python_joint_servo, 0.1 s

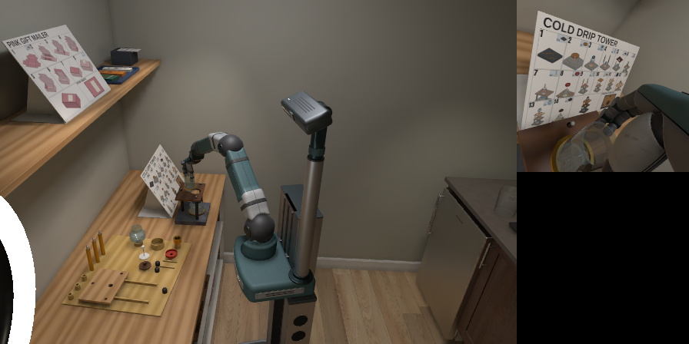R joints 72 39 80 24 0, 290 -645 278, 0 0 -100, 32 -95 0, 48, tips 15 15 124, 24 77 126, 7 78 125. Torso joints 706. Base. Camera 357 1150 1252, -21 -86 -47, -98 22 4
arm.servo_j([1.250, 0.689, 1.395, 0.415, -0.005])
arm.gripper.move(0.048)
arm.move_thumb(0.015, 0.015, 0.124)
arm.move_index(0.024, 0.077, 0.126)
arm.move_middle(0.007, 0.078, 0.125)
torso.move(0.706)
base.move(0.000, 0.000, 0.000)

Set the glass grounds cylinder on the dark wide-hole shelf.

arm.servo_j([1.302, 0.760, 1.277, 0.459, -0.009])
arm.gripper.move(0.033)
arm.move_thumb(0.016, 0.035, 0.121)
arm.move_index(0.023, 0.067, 0.124)
arm.move_middle(0.006, 0.068, 0.123)
